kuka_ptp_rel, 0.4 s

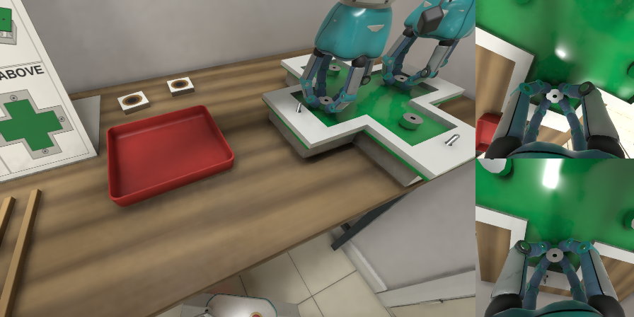R joints 70 49 -75 81 -96 77 -137, 528 -261 59, 0 1 -100, 100 4 1, 20, tips 0 -17 122, 17 0 122, 0 16 122, -16 0 122. L joints 85 -4 -78 52 -98 81 -7, 443 -108 60, 0 0 -100, 20 -98 0, 19, tips 0 16 122, 16 0 122, 0 -16 122, -16 0 122. Torso joints 472. Base. Head 5 49. Camera 154 7 241, 65 6 -76, 9 -100 0

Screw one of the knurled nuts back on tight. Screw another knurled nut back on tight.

R: PTP_REL {A1 0.82, A2 0.69, A3 0.40, A4 0.74, A5 0.72, A6 1.03, A7 -0.34}
R: GRIP(5.3)
L: PTP_REL {A1 1.68, A2 1.45, A3 1.60, A4 2.52, A5 0.55, A6 2.17, A7 19.89}
L: GRIP(4.1)
